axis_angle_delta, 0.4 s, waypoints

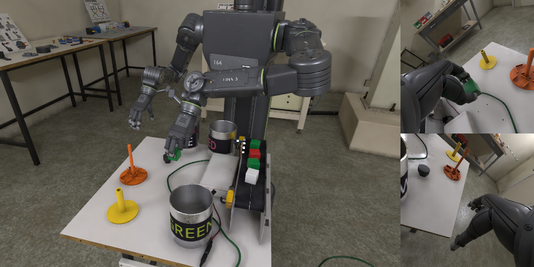R 322 -291 739, 0 0 -100, 100 0 0, 81, tips 13 -10 103, 18 89 104, 3 90 105, -11 90 102, -24 88 86. L 514 -12 802, 2 -16 -99, -99 -16 0, 25, tips 13 -19 104, 20 -57 106, 5 -57 105, -9 -35 47, -18 -35 43. Base. Camera 1010 344 1196, -77 -42 -48, -48 87 2

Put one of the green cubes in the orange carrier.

right position: 0.0 0.0 0.0; rotation: 0.88 0.43 0.18 0.1
left position: 0.0 -6.9 -4.7; rotation: 0.02 -0.03 1.00 8.1; gripper: 1.0; thumb: 0.1 -1.5 -0.4; index: -0.1 0.9 -0.2; middle: 0.0 0.7 -0.2; ring: 0.0 0.0 0.0; little: 0.0 0.0 0.0
base: 0.0 0.0 0.0
